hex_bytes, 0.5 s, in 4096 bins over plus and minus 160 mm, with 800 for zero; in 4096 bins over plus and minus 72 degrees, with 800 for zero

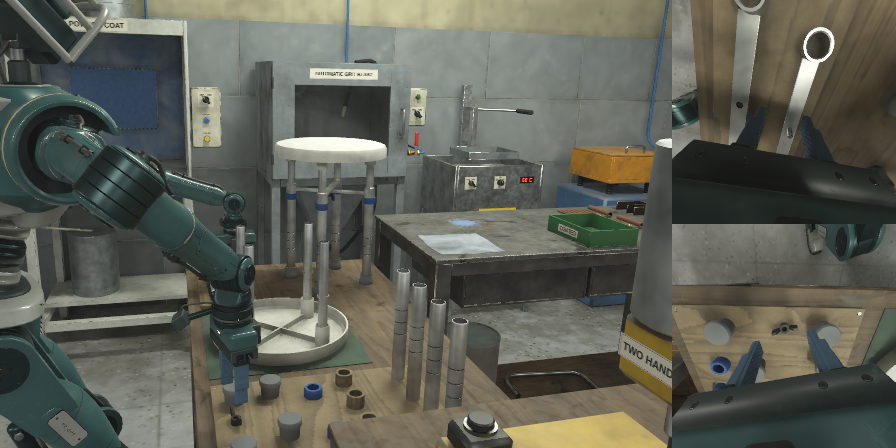R -164 534 935, 0 100 0, -49 0 87, 62. L -277 572 1644, -1 100 0, 96 0 29, 48. Base. Camera 607, 1 25 97, 100 -2 0

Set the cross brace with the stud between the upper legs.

8008008008008008006EF76A85A80C80080080090F800800800
